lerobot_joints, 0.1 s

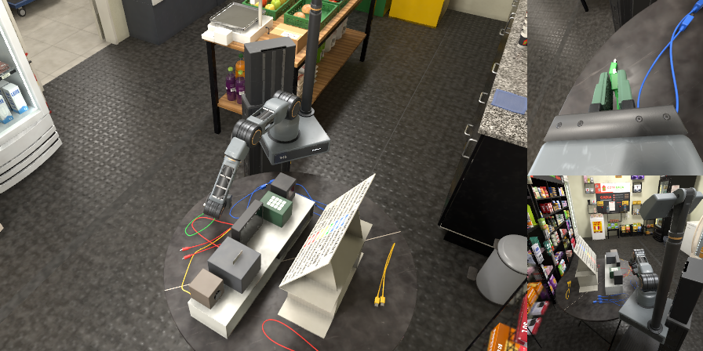R joints 52 74 65 -20 97 -16, 262 -364 68, -75 41 -52, 47 88 1, 12. Torso joints 520. Base. Camera 1545 -642 1535, -66 24 -72, 33 94 1
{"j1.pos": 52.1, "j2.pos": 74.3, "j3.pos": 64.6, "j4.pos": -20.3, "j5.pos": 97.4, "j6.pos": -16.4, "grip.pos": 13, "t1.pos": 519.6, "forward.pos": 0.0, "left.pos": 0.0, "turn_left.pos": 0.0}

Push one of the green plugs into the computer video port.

{"j1.pos": 53.8, "j2.pos": 73.0, "j3.pos": 63.3, "j4.pos": -13.4, "j5.pos": 99.6, "j6.pos": -16.3, "grip.pos": 0, "t1.pos": 519.6, "forward.pos": -0.1, "left.pos": 0.0, "turn_left.pos": 0.0}
